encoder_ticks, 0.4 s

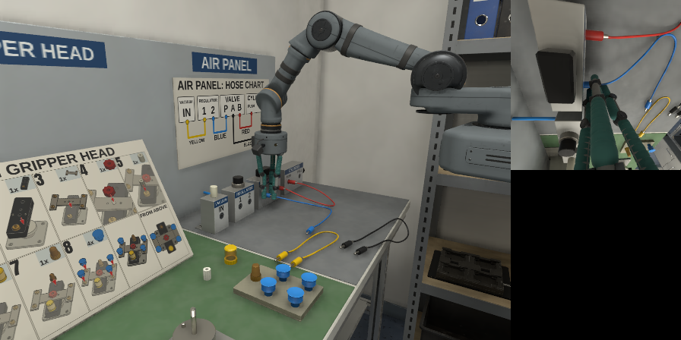R joints -21 8 60 86 -10 40 34, 624 161 53, 1 0 -100, -52 -86 -1, 23. Torso joints 880. Base. Camera -39 896 394, 68 -69 -26, -71 -70 0
1805,2134,2730,3021,1935,2498,2439,23,880,0,0,2048

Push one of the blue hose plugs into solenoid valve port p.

1803,2134,2712,3035,1926,2510,2442,32,880,0,0,2048
